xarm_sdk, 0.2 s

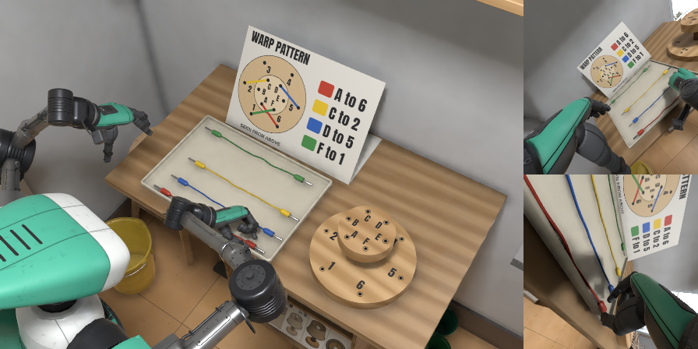R 526 -25 33, 11 -63 -77, 98 18 0, 11, tips 15 28 125, 15 65 125, 6 43 74, -10 40 66, -21 39 59. L 418 255 275, 0 0 -100, -100 0 0, 96, tips 15 12 123, 21 -106 124, 4 -106 125, -13 -107 122, -28 -104 102. Base. Camera 60 -647 1356, 38 45 -80, 72 -69 -5
right.set_servo_cartesian([526.1, -24.6, 33.3, -180.0, 40.1, 100.1])
right.set_gripper_position(94)
right.move_thumb(14.8, 28.5, 124.6)
right.move_index(15.2, 64.6, 125.2)
right.move_middle(6.4, 43.5, 74.3)
right.move_ring(-9.8, 40.4, 66.0)
right.move_little(-21.4, 39.2, 59.5)
left.set_servo_cartesian([417.7, 254.7, 274.8, 180.0, 0.0, -90.0])
left.set_gripper_position(850)
left.move_thumb(15.0, 12.0, 123.1)
left.move_index(21.1, -105.7, 124.2)
left.move_middle(4.0, -106.2, 125.3)
left.move_ring(-12.5, -106.9, 121.5)
left.move_little(-28.1, -104.4, 102.2)
base.move(0.0, 0.0, 0.0)

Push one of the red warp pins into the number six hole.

right.set_servo_cartesian([529.0, -23.4, 33.4, -180.0, 40.1, 100.1])
right.set_gripper_position(95)
right.move_thumb(14.9, 28.3, 124.6)
right.move_index(14.5, 65.5, 125.7)
right.move_middle(6.3, 43.4, 74.3)
right.move_ring(-9.8, 40.4, 66.1)
right.move_little(-21.1, 39.3, 59.2)
